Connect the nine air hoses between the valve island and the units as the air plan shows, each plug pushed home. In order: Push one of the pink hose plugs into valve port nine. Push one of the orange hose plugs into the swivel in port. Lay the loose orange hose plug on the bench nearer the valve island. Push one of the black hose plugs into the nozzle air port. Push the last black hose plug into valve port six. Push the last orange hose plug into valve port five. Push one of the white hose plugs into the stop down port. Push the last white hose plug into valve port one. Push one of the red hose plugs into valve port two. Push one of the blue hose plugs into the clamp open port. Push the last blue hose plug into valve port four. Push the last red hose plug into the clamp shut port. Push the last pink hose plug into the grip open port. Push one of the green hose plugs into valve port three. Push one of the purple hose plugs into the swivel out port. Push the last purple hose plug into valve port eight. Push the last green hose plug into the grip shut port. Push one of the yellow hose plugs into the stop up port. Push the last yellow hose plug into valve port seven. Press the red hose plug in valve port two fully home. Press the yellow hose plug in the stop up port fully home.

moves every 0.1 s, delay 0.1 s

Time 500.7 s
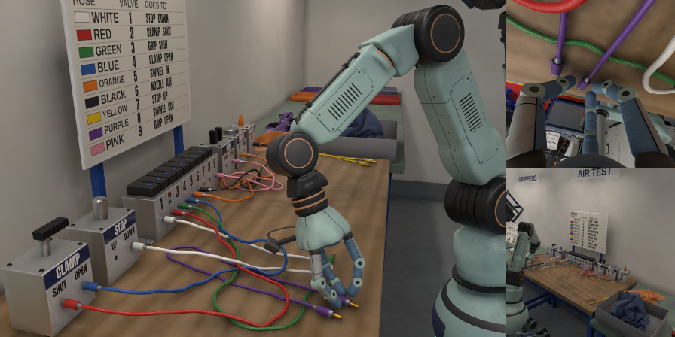C518 R539612416536591478559496581021t500466646i509506646m491506647e580509465

hold
Ri503501502
Ri504501503
Rt500501500i506502503
Rt500506500i500500501
Rt500512500
Rt500512500
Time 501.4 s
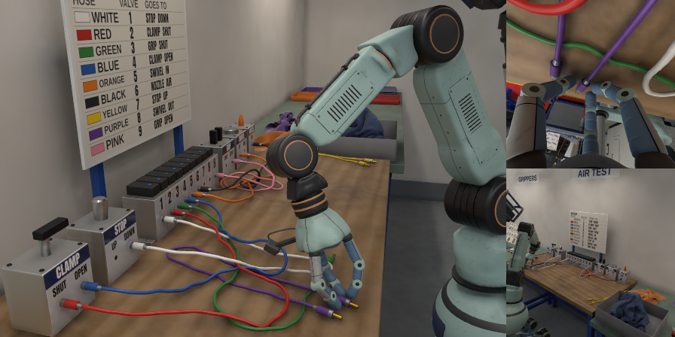C518 R539612416536591478559497581018t500470646i508505646m491506647e580509465

R500503500t500512500
R500504500t500512500
R501506500t500505498i494495496m509495495
R501508501t500515491i480486484m523486483
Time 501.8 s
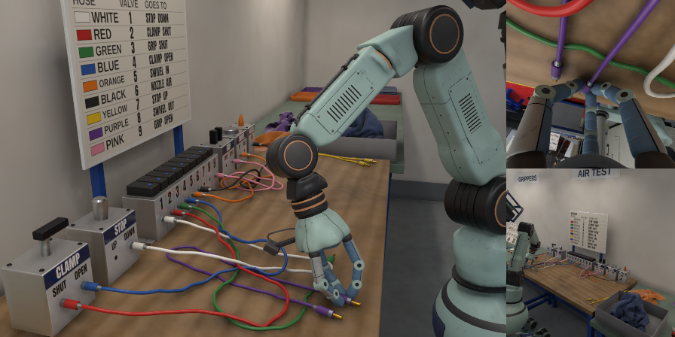C518 R538612415535591477559498581011t500481648i507506646m491506647e580509465

Rt500524484i470480472m532480471
Rt500527483i469481470m532481469
Ri469481469m532481468
Rt500527484
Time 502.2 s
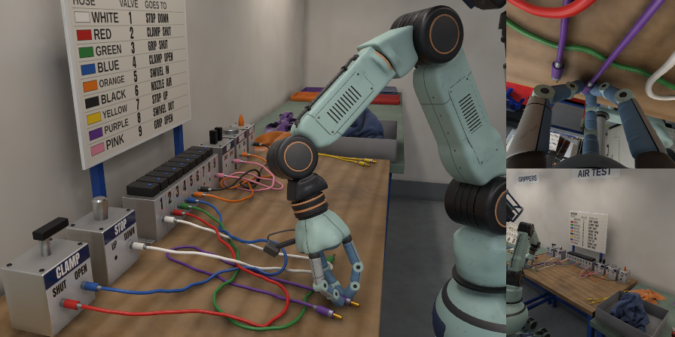C518 R539613415535591477559498581005t500481645i505504645m495504645e580509465

hold
hold
R503499501
R504492502502499499500
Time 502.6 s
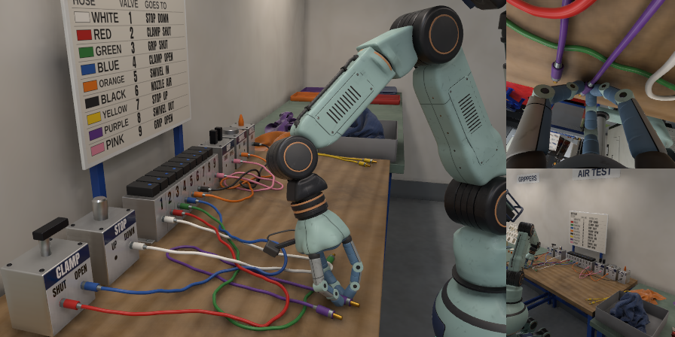C518 R539613416535591477558497581005t500482644i505504645m495504645e580509465

R506480505500493499500t500524486i471482472m530482471
R507471509499485499500t500518491i477485481m524485480
R506471514499476498500t500519490i476484479m525484478
R504476517498471497500t500522488i473483475m528483474
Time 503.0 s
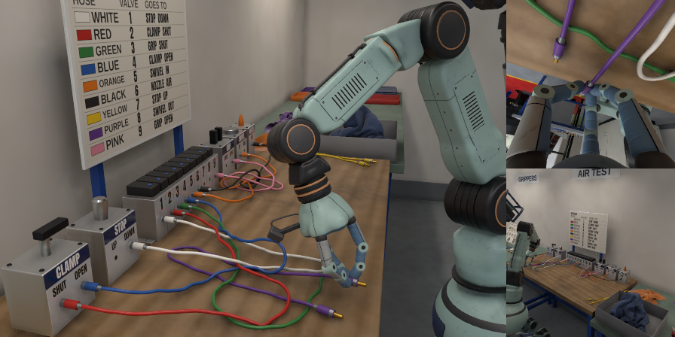C518 R541604419539590483545497589005t500481645i505504645m495504645e584508467

R504482518498468496500t500525485i470481471m531481470
R504485518499468495500t500527484i469481469m532481468
R503487519500468495500
R503489520500468496500
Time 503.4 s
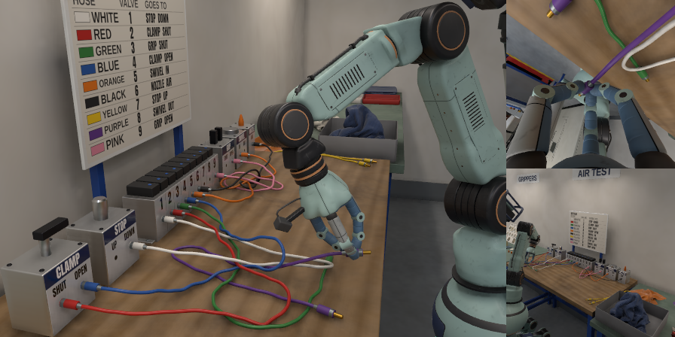C518 R543596427548588502499499600005t500482645i505504645m495504645e583508466

R504490522500468496500
R505490526501468496500
R505489534501474497500
R505488542501481498500
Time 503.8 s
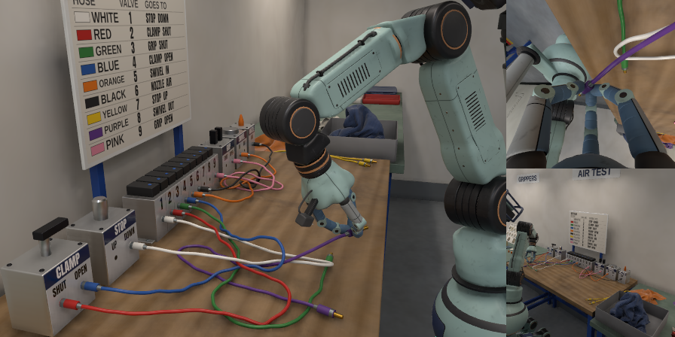C518 R545590441546585526451500587005t500482644i505505645m495504645e586507466

R505490546501489498500
R504492548501494499500
R504494549501493500500
R504495549500490500500
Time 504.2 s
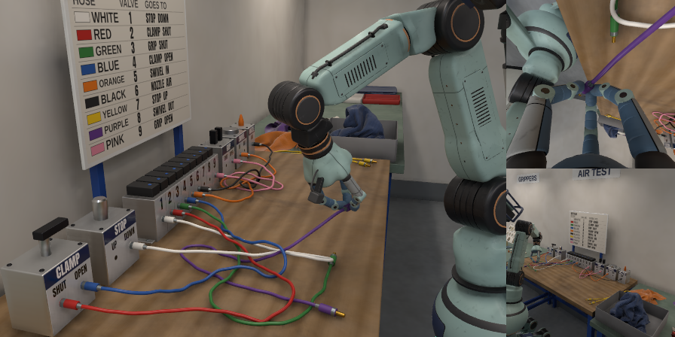C518 R547587459544584532440501580005t500482644i505505645m495504645e592504471

R504497549500487500500
R503498549501485501500
R503499549501483501500
R503499549501482501500
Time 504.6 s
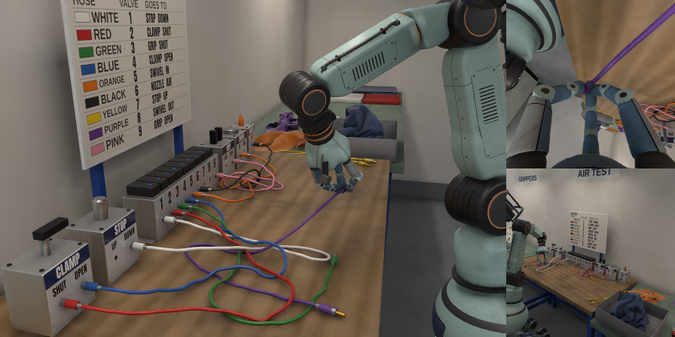C518 R548586483535584541423501564005t500482644i505505645m495504645e604501476

R502500549501481501500
R502501548501481500500
R501502549501481500500i469480469
R500502550500481501500t500525485
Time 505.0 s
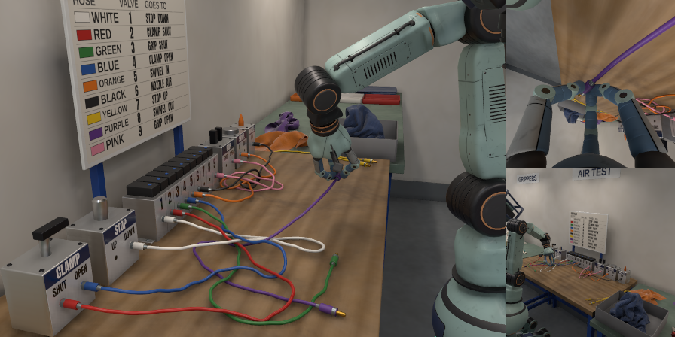C518 R549586505523584549409501541004t500483644i505505645m495504645e614500475

R499501550500482501500
R498501548501484501500
R496502544501488501500
R495502538501493501500
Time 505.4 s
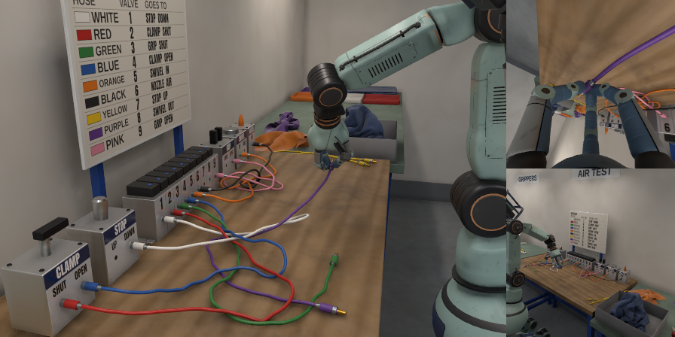C518 R547587525511584553402501519004t500483644i504505645m495504645e617500471

R495501527501497501500
R496500517
R498500508t500523486i471481472m530482471
Rt500517491i477485480m524485479
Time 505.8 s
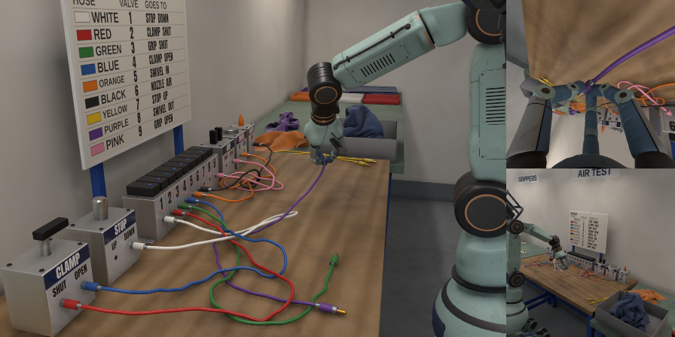C518 R546587533509584553401500516004t500483644i505505645m495504645e614500470

Ri478485481m523485480
hold
hold
hold
B500498500
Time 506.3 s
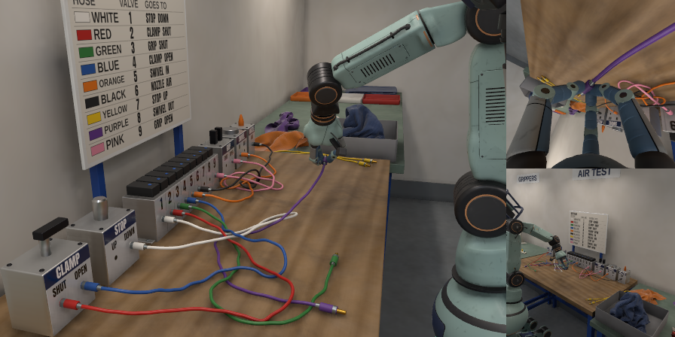C518 R546587533509584554401500516005t500482644i505505645m495504645e614500470

B500493500
B500486500
B500480500
B500476500
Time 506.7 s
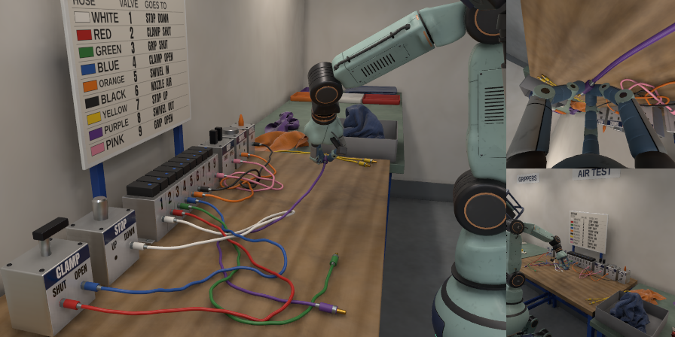C518 R547587537509584554401500516005t500482644i505505645m495504645e615500473

B500473500
B501469500
B501466501
B500464501
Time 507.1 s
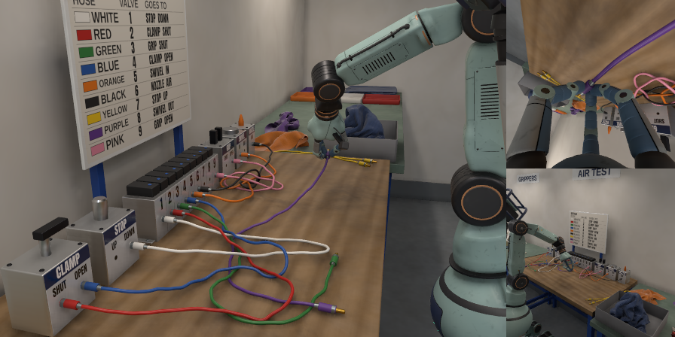C518 R550587551509584554401500516005t500482644i505505645m495504645e619500488

B500464500
B500465500
B501466500
B501467500
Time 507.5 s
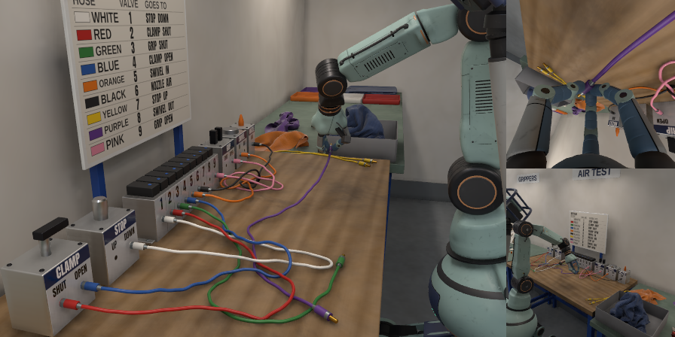C518 R554587564509584554401500516005t500482644i505505645m495504645e622500499

B500470500
B500473500
B500477500
B500482500
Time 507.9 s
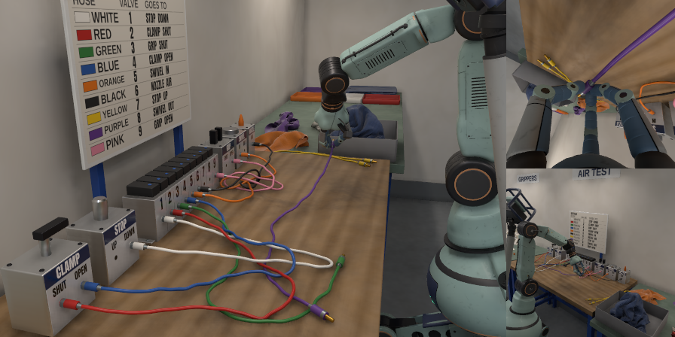C518 R558587576509584554401500516005t500482644i505505645m495504645e626500512

B500488500
B500494500
hold
hold
